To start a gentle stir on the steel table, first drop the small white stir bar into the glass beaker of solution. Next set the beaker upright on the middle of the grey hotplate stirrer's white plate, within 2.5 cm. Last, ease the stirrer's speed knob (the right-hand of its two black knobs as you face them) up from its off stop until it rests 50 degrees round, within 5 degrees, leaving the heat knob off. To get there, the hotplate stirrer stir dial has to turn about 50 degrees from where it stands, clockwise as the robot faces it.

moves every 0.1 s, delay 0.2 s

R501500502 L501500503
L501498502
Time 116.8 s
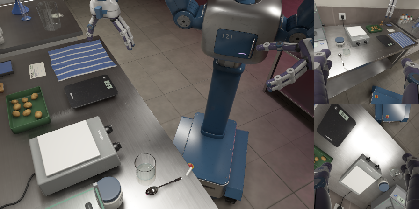C544 R463614442501600503596500471126t500425646i512574647m488574647e495557520 L577606397411544510505488599126t500575645i512426647m488426647e658552468

hold
L501499501
hold
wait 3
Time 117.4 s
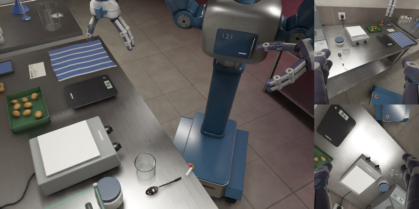C544 R462614442501600503596500471126t500425646i512574647m488574647e496557520 L577606397411544510505488599126t500575645i512426647m488426647e658552468

hold
R501500503t500501500i500499500m500499500
R506506497501501500500t500505500i500495500m500495500
R513513489502501500500t500511500i500489500m500489500
R520522480503502500500t500511500i500489500m500489500
R526529474504504499500t500510499i500489499m500489499
R530533471504505499500t500507500i500489500m500489500 L502499501
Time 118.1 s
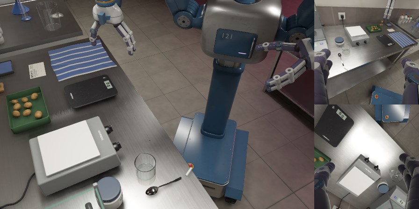C544 R466618438501600505595501470116t500433646i512566647m488566647e497557517 L577605397411544510505488599126t500575645i512426647m488426647e658552468

R531533471503505499500t500506500i500489500m500489500
R531533472501505499500t500505500i500488500m500488500
R532534472501505499500t500506500i500489499m500489499
R531534473500505500500t500507500i500489494m500489494
R531534472500504500500t500508500i500488489m500488489
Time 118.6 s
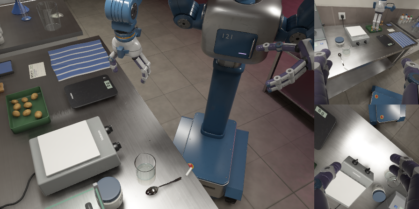C544 R481636422502599511592502462089t500443646i512549647m488549647e507557497 L577606397411544510505488599126t500575645i512426647m488426647e658552468

R531533472499504500500t500509499i500487485m500487485
R530533472499505500500t500509496i500489489m500489489
R531534472498505500500t500509493i500490494m500490494
R531534472498504500500t500510489i500490498m500490498
R532533472497504500500t500512487i500494499m500494499
